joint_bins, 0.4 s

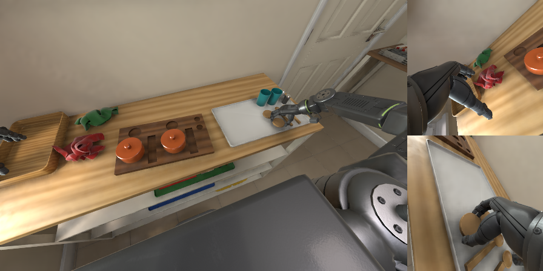R joints 97 90 -126 77 140 -45 -80, 411 -538 889, 2 1 -100, 79 62 2, 54, tips 13 6 105, 20 71 105, 5 73 105, -8 35 50, -17 34 45. L joints 1 81 20 126 74 -82 33, 432 369 1111, 0 0 -100, -100 0 0, 81, tips 13 10 103, 18 -89 104, 3 -90 105, -11 -90 102, -24 -88 86. Torso joints 753. Base. Head -20 55. Camera 120 -25 1413, 54 -20 -82, -34 -94 0

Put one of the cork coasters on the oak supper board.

135 132 144 155 89 129 179 123 127 127 128 128 128 128 128 128 128 128 128 128 128 128 128 128 128 128 128 128 128 128 255 128 128 128 128 128 128 128 128 128 128 128 128 128 128 128 128 128 128 128 128 128
